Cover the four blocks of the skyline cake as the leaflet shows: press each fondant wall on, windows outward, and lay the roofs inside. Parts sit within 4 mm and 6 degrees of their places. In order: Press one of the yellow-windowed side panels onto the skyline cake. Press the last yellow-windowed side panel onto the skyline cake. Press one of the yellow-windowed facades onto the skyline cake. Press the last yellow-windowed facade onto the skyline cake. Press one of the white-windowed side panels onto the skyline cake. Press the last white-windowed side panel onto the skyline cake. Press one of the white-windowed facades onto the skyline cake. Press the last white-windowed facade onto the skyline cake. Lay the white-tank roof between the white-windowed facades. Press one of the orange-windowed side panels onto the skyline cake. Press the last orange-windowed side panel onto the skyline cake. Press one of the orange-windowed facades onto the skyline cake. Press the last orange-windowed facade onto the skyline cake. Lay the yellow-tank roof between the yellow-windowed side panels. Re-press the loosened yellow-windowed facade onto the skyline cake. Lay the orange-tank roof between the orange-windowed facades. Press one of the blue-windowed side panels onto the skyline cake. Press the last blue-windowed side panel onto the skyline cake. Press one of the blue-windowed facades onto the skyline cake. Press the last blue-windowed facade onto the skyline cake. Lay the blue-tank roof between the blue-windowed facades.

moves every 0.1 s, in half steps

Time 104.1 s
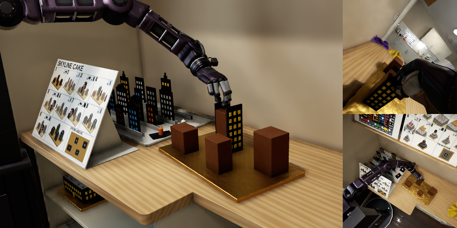C518 R532582526515595473546469417014t512526604i520553605m506553605r491533553l482533548e457509555

Rr500500502l500500501
R496498500l500500502
Rt500496500i500504500m500504500
Rr500500501
hold
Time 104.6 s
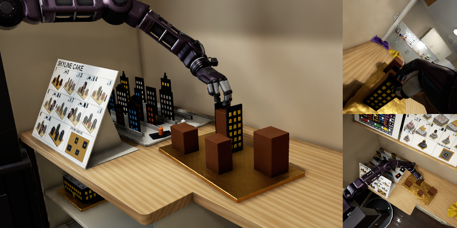C518 R532582526515595473546469417022t512522605i520557605m506557605r491533555l482533550e457509555

hold
hold
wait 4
R496482500
R496464500
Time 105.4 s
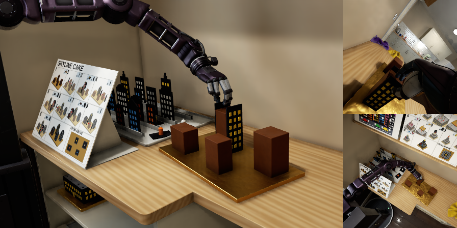C518 R532580526515595473546469417024t512521605i520558605m506558605r491533555l482533550e457508555

R488446497
R479440493
R469436486
R462438478
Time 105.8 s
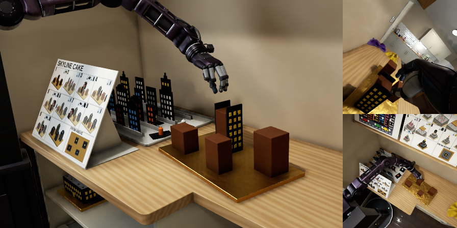C518 R528569524515595473546469417024t512521605i520558605m506558605r491533555l482533550e455496557

R459444475
R460452477
R473470486
hold
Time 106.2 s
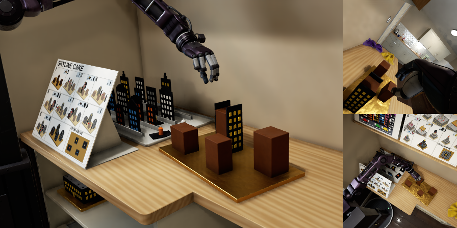C518 R522561521515595473547469417024t512521605i520558605m506558605r491533555l482533550e451485559

hold
hold
hold
hold
R498500504500496500500
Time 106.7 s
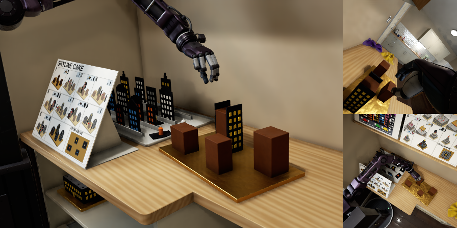C518 R523562521515595473546469417024t512521605i520558605m506558605r491533555l482533550e451485559

R503502512498488504500
R510508526499478508500
R515512544497464512500
R518518561497450516500e504498491
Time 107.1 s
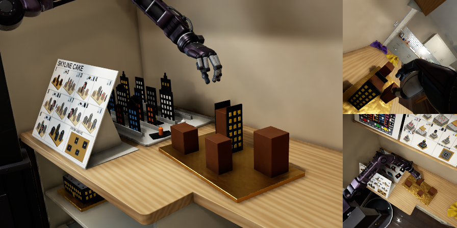C518 R525563525514595474559470425024t512521605i520558605m506558605r491533555l482533550e451485560

R522522578495438520500e504500491
R521526595496424524500
R517528613492412527500
R507528630490400526500e503504497
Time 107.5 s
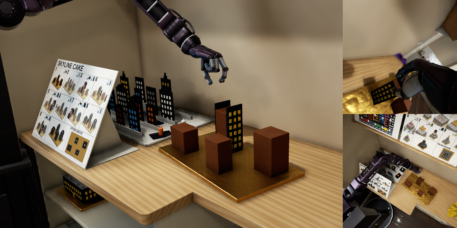C518 R528568543511596476591480462024t512521605i520558605m506558605r491533555l482533550e452485559

R492528644488390526500e505502494
R476526656488380526500e504504495
R459520659486374522500e505504494
R441514655485366519500e505504494
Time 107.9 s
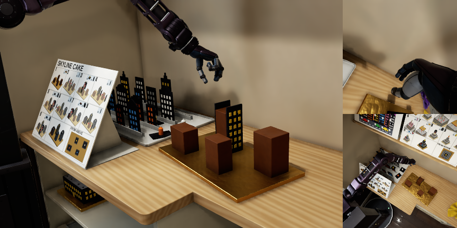C518 R525573571513596476592497538024t512521605i520558605m506558605r491533555l482533550e452485558

R423508645484362515500e504504495
R410502631484358510500e505506494
R402496614484356506500e505508494
R400490591483356499500e505506494
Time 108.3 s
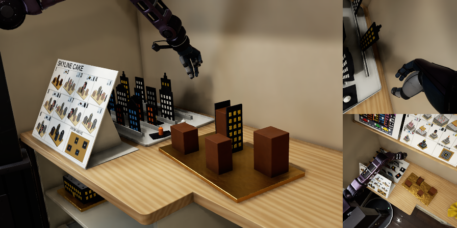C518 R510574596526595483525510596024t512521605i520558605m506558605r491533555l482533550e453485556

R401486567482358496500e506508492
R409484546484360493500e504508495
R421482524484368491500e506510496
R437480504483376490500e505510494
